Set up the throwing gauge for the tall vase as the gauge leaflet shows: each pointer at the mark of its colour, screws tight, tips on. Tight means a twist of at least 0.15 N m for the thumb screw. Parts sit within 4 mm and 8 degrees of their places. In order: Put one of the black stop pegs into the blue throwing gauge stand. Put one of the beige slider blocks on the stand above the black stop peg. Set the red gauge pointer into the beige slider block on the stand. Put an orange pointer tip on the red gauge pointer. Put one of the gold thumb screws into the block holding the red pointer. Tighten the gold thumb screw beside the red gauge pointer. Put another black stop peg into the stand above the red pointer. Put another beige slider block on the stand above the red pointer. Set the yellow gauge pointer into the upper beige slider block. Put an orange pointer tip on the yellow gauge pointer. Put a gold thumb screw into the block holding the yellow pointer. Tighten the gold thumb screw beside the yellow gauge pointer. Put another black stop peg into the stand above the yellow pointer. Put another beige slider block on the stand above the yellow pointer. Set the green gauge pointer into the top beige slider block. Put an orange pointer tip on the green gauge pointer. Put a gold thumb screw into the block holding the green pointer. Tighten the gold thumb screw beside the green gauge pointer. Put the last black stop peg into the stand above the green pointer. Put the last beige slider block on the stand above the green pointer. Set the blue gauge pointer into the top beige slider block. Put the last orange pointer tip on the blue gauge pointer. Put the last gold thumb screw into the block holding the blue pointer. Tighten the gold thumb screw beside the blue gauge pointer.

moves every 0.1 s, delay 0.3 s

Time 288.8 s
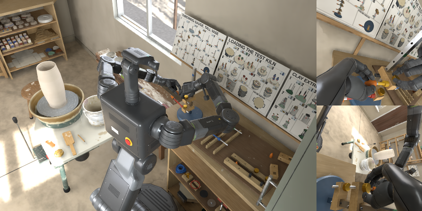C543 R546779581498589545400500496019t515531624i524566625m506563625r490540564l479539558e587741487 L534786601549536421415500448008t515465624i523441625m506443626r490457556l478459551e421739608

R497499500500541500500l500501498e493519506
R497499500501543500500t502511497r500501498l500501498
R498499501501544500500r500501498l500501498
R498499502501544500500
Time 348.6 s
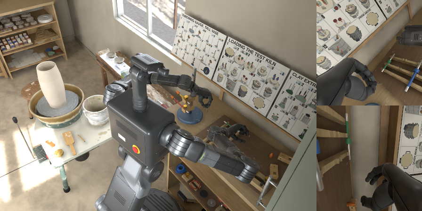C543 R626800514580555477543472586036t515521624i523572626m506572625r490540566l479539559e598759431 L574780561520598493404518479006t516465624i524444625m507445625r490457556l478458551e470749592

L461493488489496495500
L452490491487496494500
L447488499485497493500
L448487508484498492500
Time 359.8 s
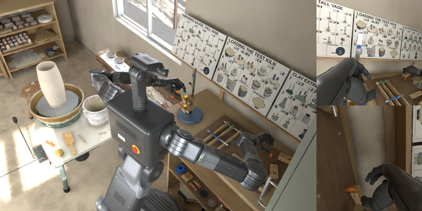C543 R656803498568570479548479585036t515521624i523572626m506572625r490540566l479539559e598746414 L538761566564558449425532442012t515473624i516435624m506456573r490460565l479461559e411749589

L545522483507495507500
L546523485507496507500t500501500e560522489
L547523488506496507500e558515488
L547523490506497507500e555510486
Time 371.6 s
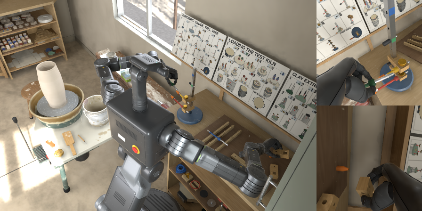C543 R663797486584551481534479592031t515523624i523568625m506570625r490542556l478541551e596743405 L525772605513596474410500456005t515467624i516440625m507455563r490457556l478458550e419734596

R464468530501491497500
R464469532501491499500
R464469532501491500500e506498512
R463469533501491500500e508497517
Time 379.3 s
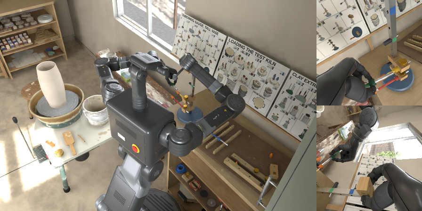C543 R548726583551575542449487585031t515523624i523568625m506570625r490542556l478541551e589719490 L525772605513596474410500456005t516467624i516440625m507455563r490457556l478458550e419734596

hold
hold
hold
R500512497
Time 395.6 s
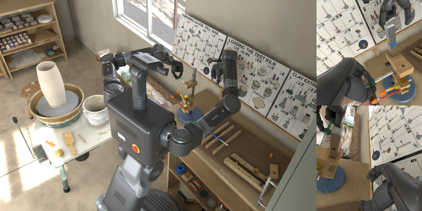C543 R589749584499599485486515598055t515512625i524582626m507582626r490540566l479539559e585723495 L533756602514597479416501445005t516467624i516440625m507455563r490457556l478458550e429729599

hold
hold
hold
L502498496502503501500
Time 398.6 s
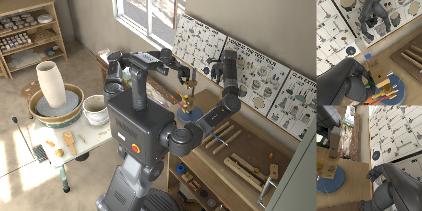C543 R588749585499599485486515598055t515512625i524582626m507582626r490540566l479539559e585722495 L542756588511598481414500450005t515467624i516440625m507455563r490457556l478458550e440727600

hold
R503504485501503500500t500503500i500497500m500497500 Lt501490497i502510497
R505510471502507499500t500508500i500492500m500491500 L500499498501500500500t500497499i500503499
R510519460503510499500t500512500i500488500m500487500 Lt500501500i500499500
R513526455505512499500t500511500i500490500m500494500 L501498497500500500500t500501500i500499500
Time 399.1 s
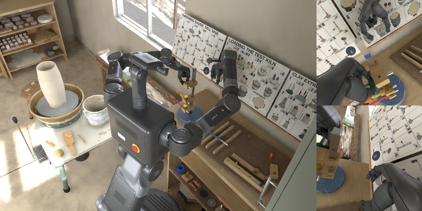C543 R588749584499599485486514598055t515512625i524582626m507582626r490540566l479539559e585722495 L542756588511598481414500450005t515467624i516440625m507455563r490457556l478458550e440727600

R516532455505514499500t500504500m500495500 L499496500t500502500i500498500
R518534459506515499500t500500499m500498499 L498493502t500502500i500498500
R520535462506515499500t500505498i500496499m499495498r500500499 L496487505t500505500i499495500m500500502r500501501l500501501
R523537463506514499500t500502500i500499500m500499500r500501500 L493482507r500501502l501503503
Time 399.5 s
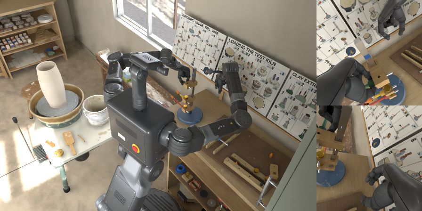C543 R593758569500600491502509600032t515524625i524570626m507571626r490540566l479539559e596732478 L542756588511598481414500450008t515469624i516438625m507455563r490457556l478458550e440727600

R525537466506514499500r500500501 L488478506502500500500i500496500m500501507r500502506l500501504
R526537467505514499500m500501501r500500501 L482476501504501501500m500501504r500501504l500501503
R528537467505514499500 L478478483506503502500m500502505r500503504l501501505
R529536468505514498500e498512460 L478485466507504503500m500501504r500502503l501501504
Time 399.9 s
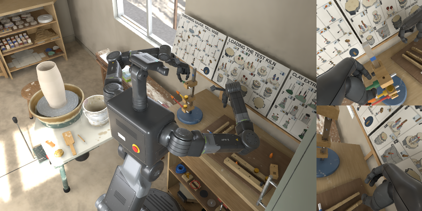C543 R600771555500600499520501598026t515526624i524567625m506567625r490540566l479539559e602744457 L541752590511598481414500450014t515473624i515434625m507455564r490458557l478459552e439726600

R531535469505514498500 L490493453508505504500r500501503l501500504
R533533469504514497500 L504499448508505505500m500500502l500500502
R535531469504513497500 L515504448508506506500m500499502r500500502
R537530469503513497500 L518507453507506506500r500499501
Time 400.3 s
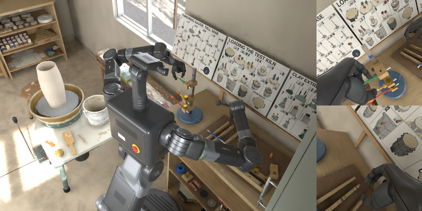C543 R613789541503600507542492591028t515525625i524568626m506568625r490540566l479539559e601751439 L532743582508599490412502453015t515474624i515431625m507458571r490461563l479461558e435722600

R538527469502512498500 L515508460506506505500r500499501
R538523469501512498500 L510507470505504503500m499500501r500499501
R538518467500511497500 L504504483503503501500
R540514466499511497500e498496486
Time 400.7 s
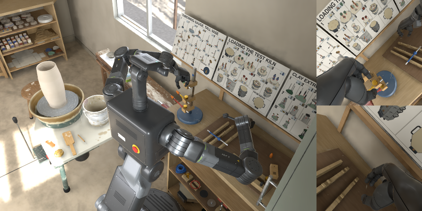C543 R628802528508599511558486581028t515525625i524568626m506568625r490540566l479539559e598755426 L537745562500600500408500461015t515474624i515431625m507457573r490460565l479461559e451718600

R541508466497510498500e501492491 L498499500500500500500
R542503467494510499500
R540497468492509499500
R536493469490508499500
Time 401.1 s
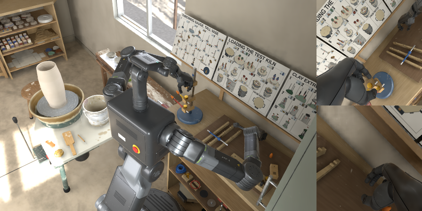C543 R645810514513599509569485571028t515525625i524568626m506568625r490540566l479539559e597755419 L539747556498600505407500464015t515474624i515431625m506457574r490460566l479461559e460717599

R527494476487508500500
R518496484486508500500
R508498493490506500500
hold
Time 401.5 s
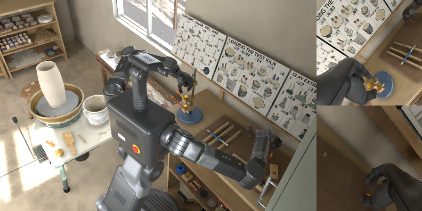C543 R661809500514599495577493563028t515525625i524568626m506568625r490540566l479539559e598751418 L540747557498600504407500464015t515474624i515431625m506457574r490460566l479461559e460717598

hold
hold
hold
hold
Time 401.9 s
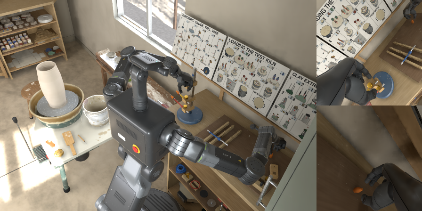C543 R665809497512598483582500558028t515525625i524568626m506568625r490540566l479539559e599751423 L539747557498600504407500463015t515474624i515431625m506457574r490460566l479461559e460717598

R498498501 L498499501
hold
hold
hold
R499506501 L498499500
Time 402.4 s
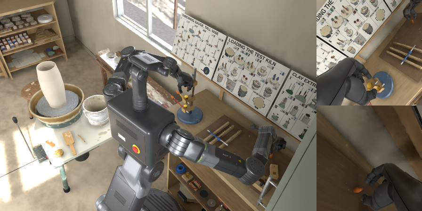C543 R665809497512598483582500558028t515525625i524568626m506568625r490540566l479539559e599751423 L539747557498600504407500464015t515474624i515431625m506457574r490460566l479461559e460717599

R499514501
R498517501501500501500
R499515500
R499513499501500501500
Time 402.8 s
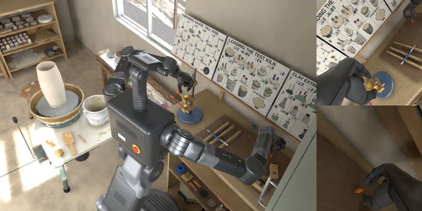C543 R665810497512598483582500558028t515525625i524568626m506568625r490540566l479539559e599751423 L539747557498600504407500464015t515474624i515431625m506457574r490460566l479461559e460717599

R499512500502500500500t500504500i500496500m500497500
R499507500501500500500t500506500i500494500m500495500
Ri500494500m500495500
Rt500505500i500494500m500494500
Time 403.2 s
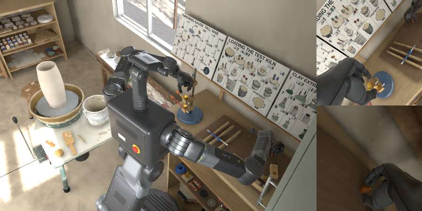C543 R665817497511598484581500558027t515526625i524568626m506568626r490540566l479539559e599754425 L539747557498600504407500464015t515474624i515431625m506457574r490460566l479461559e460717599

R498498501499500499500t500505500i500494500m500494500
Rt500505500i500494500m500494500
Rt500500499i500498500m500494500
Rt500503499i499497499m500499499
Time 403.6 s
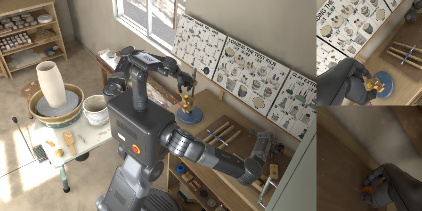C543 R665819497511598485582500558015t515532625i524561626m506562626r490540566l479539559e598755425 L539747557498600504407500464015t515474624i515431625m506457574r490460566l479461559e460717599

Rt501509497i499495498m500498498r500500498l500500499
R498499500499500499500i499496499r500500497l501500497
R499498500r500500497
R499495500m500497499r500500497l501500497
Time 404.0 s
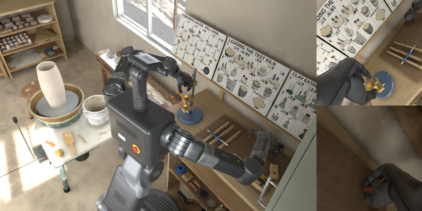C543 R665819498511598484582500558010t515532625i524557626m506558626r490540566l479539559e598755425 L539747557498600504407500464015t515474624i515431625m506457574r490460566l479461559e460717599

R499491499r500500497
R499487499i499495498r500500497l500501498
R499484500
R498479500
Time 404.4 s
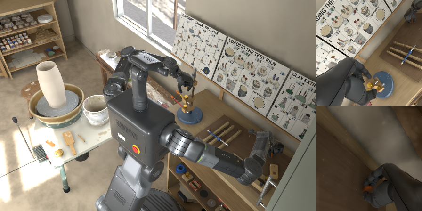C543 R665818498512598483581500558009t515534624i524558626m506558625r490540562l479539556e598755425 L539747557498600504407500464015t515474624i515431625m506457574r490460566l479461559e460717599

R498477500r500501498l500501498
R499483500e503491498
hold
Rr499501499
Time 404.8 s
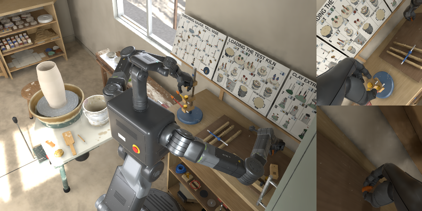C543 R665811497512598483582500558009t515534624i524557626m507558626r490540560l479540554e599753424 L539747557498600504407500464015t515474624i515431625m506457574r490460566l479461559e460717599

hold
hold
R485500503501499500500
R471500507502497500500
R458499511502496500500
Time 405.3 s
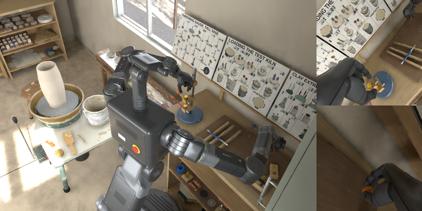C543 R665809498512598483582500558009t515534624i524557626m507558626r490541558l479541552e600751423 L539747557498600504407500464015t515474624i515431625m506457574r490460566l479461559e460717599

R451497514502495500500
R447494517503495501500
R448491519503495501500
R448490521502495501500
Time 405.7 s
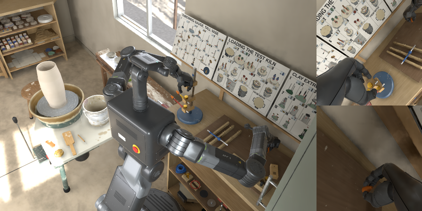C543 R655809500513598486580498561009t515534624i524557626m507558626r490541558l478541552e599751420 L539747557498600504407500464015t515474624i515431625m506457574r490460566l479461559e460717599

R449489523502494501500e500504508
R449489523502494501500e501504511
R449489523502495501500
R449490524502495500500t502508498m499496498r500501499
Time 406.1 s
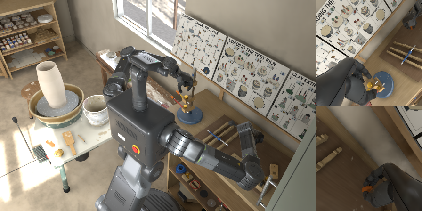C543 R634806508513599490575496566009t515534624i524557626m507558626r490541558l478541552e597753419 L539747557498600504407500464015t515474624i515431625m506457574r490460566l479461559e460717599

R449491523502495500500
R449494523501495501500
R448496523501495501500e497514530
R448498522501495500500e495514532
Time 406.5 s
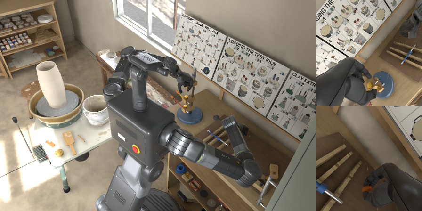C543 R614802519513599495570495571009t515534624i524557626m506558625r490542558l478541552e598756424 L539747557498600504407500464015t515474624i515431625m506457574r490460566l479461559e460717599

R448501521501495500500e492516533
R448505520501495501500e488519533
R449510519501496501500e486520532
R454516517501496500500e485519528
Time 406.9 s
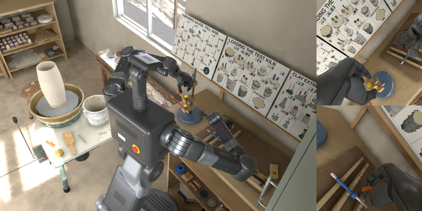C543 R596801527513599497565494576008t515534624i524557626m506557625r490542557l478541552e596762436 L539747557498600504407500464015t515474624i515431625m506457574r490460566l479461559e460717599

R461520514501496500500
R475523508501496501500 L499499499
R487524503
R496522500501499500500
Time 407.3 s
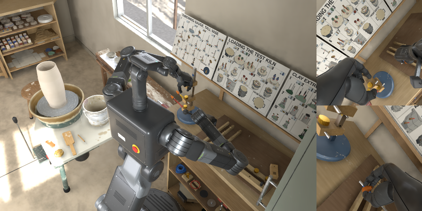C543 R575804536512599499560493579008t515534624i524557626m506557625r490542557l478541552e591770449 L539747557498600504407500464015t515474624i515431625m506457574r490460566l479461559e460717599

R499518499
R499512499
R499507499
R500503499
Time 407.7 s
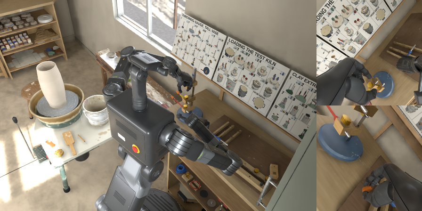C543 R566814539512599500557493582008t515534624i524557626m506557625r490542557l478541552e587775451 L539747557498600504407500464015t515474624i515431625m506457574r490460566l479461559e460717599

hold
hold
hold
Rt501507498m500497499 Lt500501501i500498501m500500501
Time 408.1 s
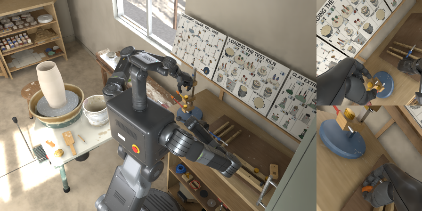C543 R566819539512599501557492582008t515534624i524557626m506557625r490542557l478541552e586777450 L539747557498600504407500464015t515474624i515431625m506457574r490460566l479461559e460717599

Lt500509502i500489502m500499511
Lt500522502i503476502m499485535
Lt500531499i503471499m498463546
Lt500528497i506477497m499443536
Li506487497m502457515
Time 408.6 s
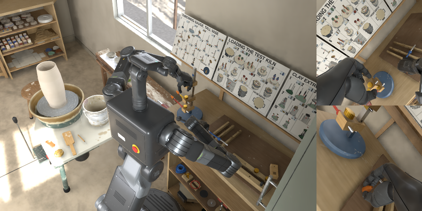C543 R566819539512599501557492582008t515534624i524557626m506557625r490542557l478541552e586777449 L539747557498600504407500464020t515477625i515427627m506457577r490460566l479461559e460717599

Lm502474501
Lm501489499
hold
Lm500498500
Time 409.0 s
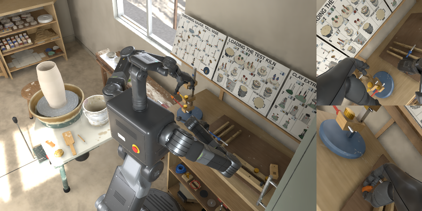C543 R566819539512599501557492582008t515534624i524557626m506557625r490542557l478541552e586777449 L539747557498600504407500464095t515510624i522396625m505404626r490460566l479461559e460717599

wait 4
Rt500507499i499494498
hold
hold
hold
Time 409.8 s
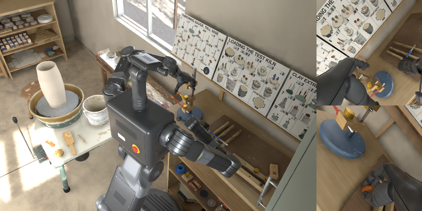C543 R566819539512599501557492582008t515534624i524557626m506557625r490542557l478541552e586777449 L539747557498600504407500464096t515512623i523395625m506394625r490460566l479461559e460717599

hold
hold
hold
hold
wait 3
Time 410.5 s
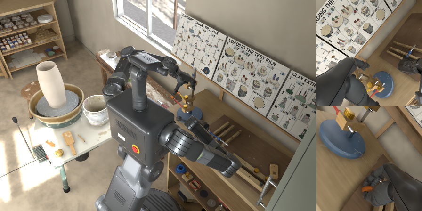C543 R566819539512599501557492582008t515534625i524557626m506557625r490542557l478541552e586777449 L539747557498600504407500464096t515512623i523395625m506394625r490460566l479461559e460717599

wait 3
Rt500506498i499496498m500498499 Lt500493502i500503501m500502500
Rt500502500i500498500m500499500 Lt500488502i500508501m500508500
Rt500499500i500501500m500501500 Lt500485501i500512500m500512500
R499499500t500499500i500501500m500501500 Lt500489500m500512500
R499496500t500498500i500502500m500502500 Lt500492499i500504498m500512500
R499492499t500498500i500502500m500503500 Lt500490499i500506499m500512500
R499486499t500495500i500506500m500505500r500500501l500500501 Lt500487500i500511500m500512500
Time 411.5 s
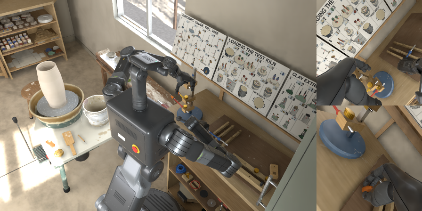C543 R566819539512599501557492582010t515533625i524558626m506558626r490542557l478541552e586777449 L539747557498600504407500464082t515500625i523405627m506402625r490460566l479461559e460717599

R500481499t500493500i499509500m500508500r500499504l500498503 Lt500488500i500512500m500512500
R501476498500501500500l501498503e507490506 Lt500490500i500512500m500512500
R504473495499503499500r500500504l501498503 L500501498t500492500i500512500m500510500
R514475485498506498500r500501503l501499503 L505511495502501501500t500498500i500505500m500505500
